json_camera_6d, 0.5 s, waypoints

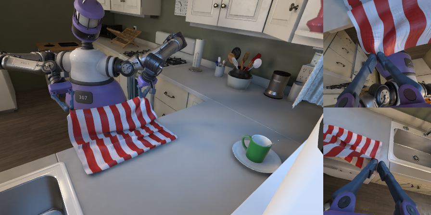R -394 2 760, 49 82 -28, -77 26 -58, 1. L -101 -67 936, -31 61 72, -79 25 -56, 2. Camera 1471, 7 -87 -49
{"right": {"position": [-0.394, 0.002, 0.760], "rotation": [0.401, -0.501, -0.767, -0.773, 0.265, -0.577], "gripper": 0.001}, "left": {"position": [-0.101, -0.067, 0.936], "rotation": [0.521, 0.749, -0.410, -0.794, 0.248, -0.555], "gripper": 0.002}}

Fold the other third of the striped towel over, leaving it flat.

{"right": {"position": [-0.406, 0.000, 0.776], "rotation": [0.416, -0.480, -0.772, -0.772, 0.262, -0.579], "gripper": 0.000}, "left": {"position": [-0.111, -0.069, 0.950], "rotation": [0.520, 0.750, -0.409, -0.794, 0.247, -0.556], "gripper": 0.000}}
